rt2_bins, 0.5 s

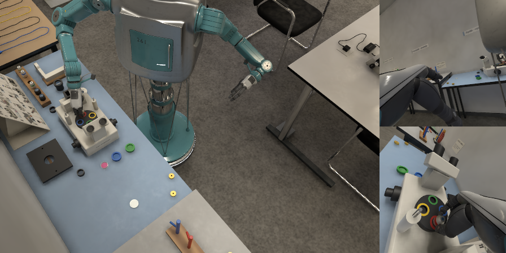R 362 -289 114, -1 1 -100, 96 28 0, 9, tips 9 30 124, 21 61 126, 7 45 69. L 45 399 150, 46 -58 -67, -83 -1 -55, 96, tips 15 12 123, 21 -106 124, 4 -106 125. Base. Camera 1150 403 1471, -54 -10 -84, -27 96 6

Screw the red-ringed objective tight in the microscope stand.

0 128 128 128 128 128 128 214 127 118 130 126 138 130 128 128 128 128 128 128 128 128 128 0 128 128 128 128 128 128 128 128 128 128 128 128
